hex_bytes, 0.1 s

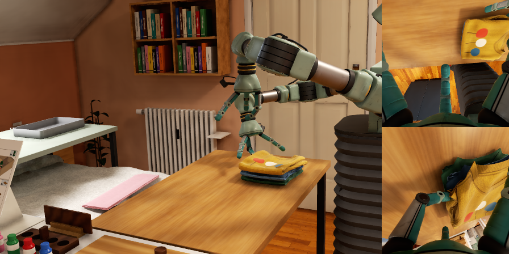R 233 513 1756, 13 94 -32, 34 -34 -88, 136, tips 0 5 138, 97 56 128, -96 55 128. L 174 299 1491, 0 100 0, 7 0 100, 133, tips 0 110 128, 97 -56 128, 2 1 138. Base. Camera 558, -1 21 98, 100 5 0

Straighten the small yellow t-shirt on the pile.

80D8127FA8008008000C78008008008008008008008008008008008008008008000FD800800800800800800800800800800800800
